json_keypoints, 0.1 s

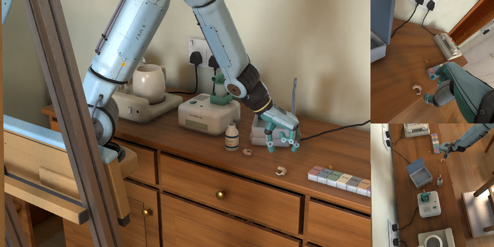R 621 -381 935, 1 -1 -100, 57 -82 1, 27, tips 15 17 124, 15 76 125, 6 43 74, -10 41 66, -21 39 60. Camera -698 -1053 1641, 73 56 -39, 60 -80 -3
{"arm": {"points": [620.6, -380.2, 1055.2, 607.7, -361.9, 935.0, 635.0, -400.7, 935.5], "thumb": [15.2, 17.3, 124.4], "index": [14.9, 76.3, 125.2], "middle": [6.0, 43.3, 74.3], "ring": [-9.7, 40.6, 66.2], "little": [-21.5, 39.0, 59.9]}}

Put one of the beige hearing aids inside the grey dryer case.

{"arm": {"points": [616.8, -382.6, 1052.9, 603.2, -363.5, 932.9, 630.1, -402.6, 933.0], "thumb": [15.4, 17.3, 124.3], "index": [15.5, 77.0, 125.4], "middle": [6.0, 43.3, 74.9], "ring": [-9.7, 40.9, 66.3], "little": [-20.5, 39.0, 59.9]}}
